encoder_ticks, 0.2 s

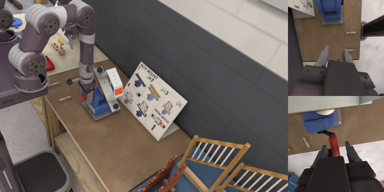R joints -10 29 51 100 -2 1 12, 335 -143 187, 0 0 -100, 0 -100 0, 60. L joints 6 10 56 80 29 39 -134, 430 155 321, 0 -31 -95, -97 23 -8, 46. Torso joints 976. Base. Camera -133 -985 1113, 55 50 -67, 77 -62 18
1937,2381,2623,3181,2026,2057,2180,60,2114,2166,2680,2957,2382,2497,526,46,976,0,0,2048

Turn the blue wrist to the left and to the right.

1934,2348,2651,3168,2000,2074,2209,60,2113,2167,2673,2963,2382,2497,527,46,974,0,0,2048
